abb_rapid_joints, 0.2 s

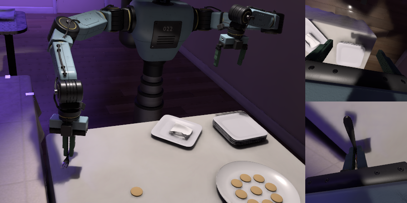R joints 97 52 -121 57 104 -62 24, 558 -512 56, 17 -6 -98, 36 93 0, 7. L joints 101 49 -80 122 106 -102 75, 349 190 244, 0 0 -100, 0 100 0, 110. Torso joints 187. Camera 1390 -621 737, -79 37 -49, 36 93 11
T_ROB_R: MoveAbsJ [97.0,52.2,-120.9,57.5,103.9,-61.9,24.0], vmax, fine, tool0;
T_ROB_R: g_MoveTo 6.9;
T_ROB_L: MoveAbsJ [101.1,49.0,-80.0,121.9,106.2,-101.6,75.2], vmax, fine, tool0;
T_ROB_L: g_MoveTo 110.0;
Set_torso [186.7];

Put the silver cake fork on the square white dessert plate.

T_ROB_R: MoveAbsJ [98.0,52.5,-120.8,58.7,103.4,-62.7,24.8], vmax, fine, tool0;
T_ROB_R: g_MoveTo 0.0;
